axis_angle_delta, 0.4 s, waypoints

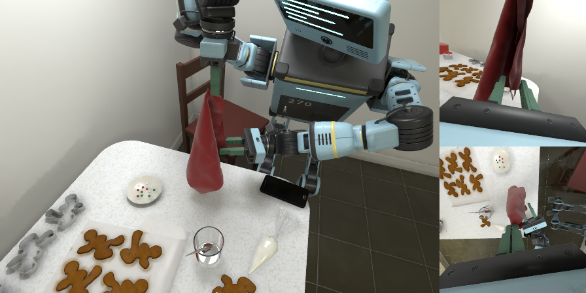R 540 -280 401, 10 3 -99, -99 -13 -10, 2. L 504 -264 182, 38 -92 0, -92 -38 -1, 30. Camera 1030 -127 722, -68 -19 -70, -30 95 4

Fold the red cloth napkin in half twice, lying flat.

right position: 0.0 0.0 0.0; gripper: 0.3
left gripper: 0.2
